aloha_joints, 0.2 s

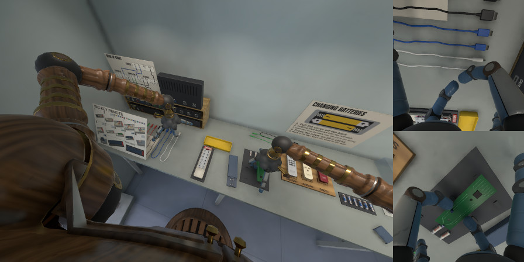R joints 59 71 -112 116 61 -82 -29, 547 -241 43, 0 -4 -100, -5 100 -4, 38, tips 0 -28 162, 135 0 166, -1 29 162, -138 0 164. L joints 57 99 -127 108 87 -52 -81, 594 382 79, -1 0 -100, 64 77 -1, 7, tips 0 13 163, 146 0 158, 0 -13 163, -146 0 158. Torso joints 400. Base. Head 20 52. Camera 108 26 838, 58 21 -79, 34 -94 0
[1.001, 1.723, -2.223, 1.889, 1.519, -0.908, -1.417, 0.03, 0.000, 0.013, 0.163, 0.146, 0.000, 0.158, 0.000, -0.013, 0.163, -0.146, 0.000, 0.158, 1.025, 1.231, -1.949, 2.032, 1.070, -1.434, -0.510, 0.19, 0.000, -0.028, 0.162, 0.135, 0.000, 0.166, -0.001, 0.029, 0.162, -0.138, 0.000, 0.164, 0.400, 0.000, 0.000, 0.000, 0.349, 0.900]

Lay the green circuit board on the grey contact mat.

[1.001, 1.722, -2.223, 1.888, 1.519, -0.908, -1.417, 0.04, 0.000, 0.013, 0.163, 0.146, 0.000, 0.158, 0.000, -0.014, 0.163, -0.145, 0.000, 0.158, 1.028, 1.232, -1.947, 2.033, 1.076, -1.433, -0.515, 0.18, 0.000, -0.028, 0.162, 0.135, 0.000, 0.167, -0.001, 0.027, 0.162, -0.140, 0.000, 0.163, 0.400, 0.000, 0.000, 0.000, 0.347, 0.900]
